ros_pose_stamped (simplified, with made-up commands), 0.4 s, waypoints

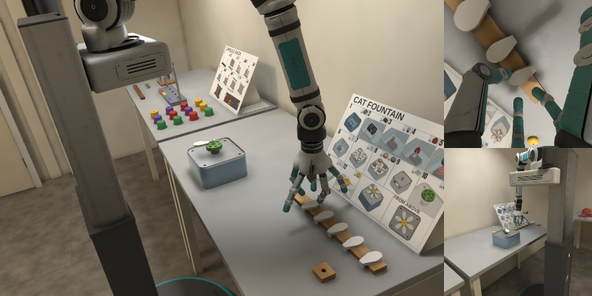R 448 -295 57, 0 0 -100, 11 99 0, 48, tips 0 -30 147, 112 -36 130, 19 27 147, -19 27 147, -86 -28 147. Base. Camera -122 -983 686, 36 82 -45, 87 -46 -14
pose: {position: {x: 0.4481, y: -0.2947, z: 0.0572}, orientation: {x: 0.054, y: 0.999, z: 0.001, w: 0.001}}
gripper: {position: 0.0482}
thumb: {thumb_x: 0.0000, thumb_y: -0.0304, thumb_z: 0.1468}
index: {index_x: 0.1116, index_y: -0.0364, index_z: 0.1295}
middle: {middle_x: 0.0195, middle_y: 0.0266, middle_z: 0.1470}
ring: {ring_x: -0.0189, ring_y: 0.0269, ring_z: 0.1472}
little: {little_x: -0.0858, little_y: -0.0278, little_z: 0.1468}
base: {forward: 0.0000, left: 0.0000, turn_left: 0.000}

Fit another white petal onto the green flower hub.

pose: {position: {x: 0.4456, y: -0.2949, z: 0.0282}, orientation: {x: 0.054, y: 0.999, z: 0.001, w: 0.001}}
gripper: {position: 0.0479}
thumb: {thumb_x: 0.0000, thumb_y: -0.0309, thumb_z: 0.1469}
index: {index_x: 0.1115, index_y: -0.0365, index_z: 0.1296}
middle: {middle_x: 0.0193, middle_y: 0.0272, middle_z: 0.1472}
ring: {ring_x: -0.0198, ring_y: 0.0259, ring_z: 0.1460}
little: {little_x: -0.0857, little_y: -0.0277, little_z: 0.1469}
base: {forward: 0.0000, left: 0.0001, turn_left: 0.000}
